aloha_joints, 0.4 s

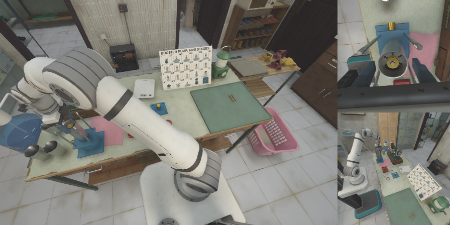R joints -51 41 79 0 59 -37, 453 494 246, 0 0 -100, 100 -4 0, 75. Torso joints 580. Base. Camera -7 129 802, 56 -17 -81, -30 -96 0
[-0.897, 0.723, 1.382, 0.004, 1.036, -0.638, 0.68, 0.580, 0.000, 0.000, 0.000]

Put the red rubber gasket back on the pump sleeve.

[-0.894, 0.662, 1.335, 0.004, 1.147, -0.640, 0.68, 0.580, 0.000, 0.000, 0.000]
